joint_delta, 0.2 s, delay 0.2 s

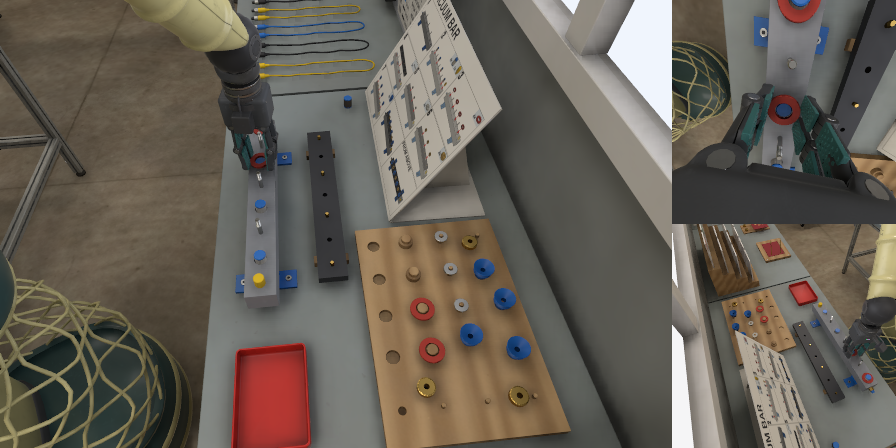R joints 145 6 21 112 -27 -39 -17, 678 -87 84, 1 -1 -100, 80 -60 1, 36. Torso joints 530. Camera 485 -692 668, 31 52 -80, 84 -54 -3

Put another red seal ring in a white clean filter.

R493496497503498511503490
